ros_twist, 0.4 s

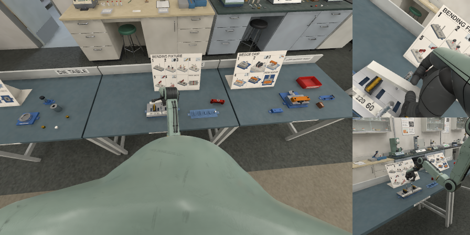R 631 157 126, 2 10 -99, 95 32 5, 6, tips 22 37 128, 24 71 130, 8 54 76, -14 51 67. Camera 96 6 834, 49 5 -87, 10 -100 0

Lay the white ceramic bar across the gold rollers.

twist: {linear: {x: 0.009, y: -0.020, z: -0.104}, angular: {x: 0.03, y: 0.01, z: -0.35}}
gripper: {position: 0.000}
thumb: {thumb_x: 0.000, thumb_y: 0.000, thumb_z: 0.000}
index: {index_x: 0.000, index_y: 0.000, index_z: 0.000}
middle: {middle_x: 0.000, middle_y: 0.000, middle_z: 0.000}
ring: {ring_x: 0.000, ring_y: 0.000, ring_z: 0.000}
